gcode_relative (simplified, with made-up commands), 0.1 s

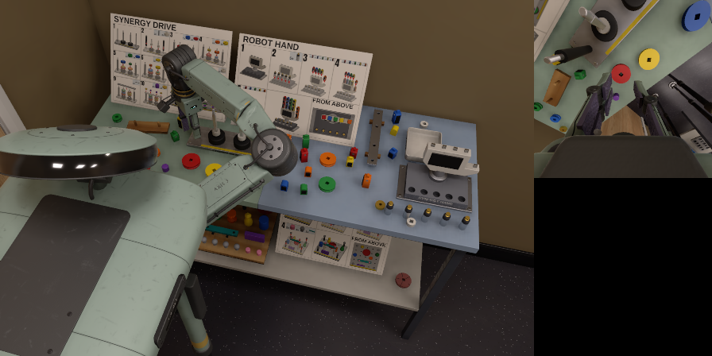R 630 39 148, 0 -1 -100, -69 -73 1, 35. Base. Camera -271 -419 1175, 60 15 -79, 25 -97 0

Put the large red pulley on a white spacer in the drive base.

G91 G1 X-3.7 Y3.8 Z-16.5 A-0.1 B0.1 C-1.8 S35.1
